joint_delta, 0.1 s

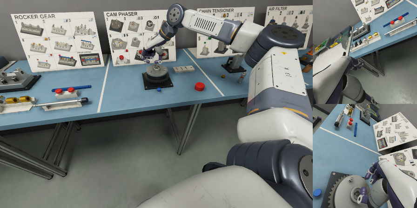R joints 115 57 -106 81 118 -63 -27, 614 -308 97, -1 0 -100, 68 73 -1, 11, tips 17 28 106, 18 65 108, 7 43 74, -10 41 66, -21 39 60. L joints 88 92 -50 123 92 -91 32, 399 400 164, 0 0 -100, -100 0 0, 96, tips 15 12 123, 21 -106 124, 4 -106 125, -13 -107 122, -28 -104 102. Torso joints 492. Base. Head -31 46. Camera 119 -41 385, 60 -35 -72, -51 -86 0

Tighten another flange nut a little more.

R438444561347595374236500t499500500i500500500m500500499r500500500l501501499 L500501500499500501499500 B500500500
